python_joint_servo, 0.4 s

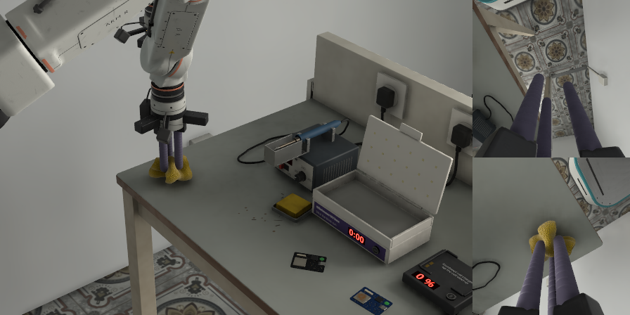R joints 118 9 36 107 -54 -46 -14, 520 -44 45, 0 0 -100, -99 -13 0, 18. L joints 100 37 67 90 -57 -86 72, 647 173 112, 0 0 -100, 7 100 0, 40. Torso joints 703. Camera -214 -1190 919, 52 66 -54, 79 -62 1
right.servo_j([2.066, 0.159, 0.631, 1.860, -0.943, -0.798, -0.244])
right.gripper.move(0.018)
left.servo_j([1.741, 0.648, 1.163, 1.579, -0.995, -1.505, 1.250])
left.gripper.move(0.040)
torso.move(0.703)

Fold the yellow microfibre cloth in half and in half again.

right.servo_j([2.058, 0.165, 0.634, 1.860, -0.958, -0.795, -0.274])
right.gripper.move(0.013)
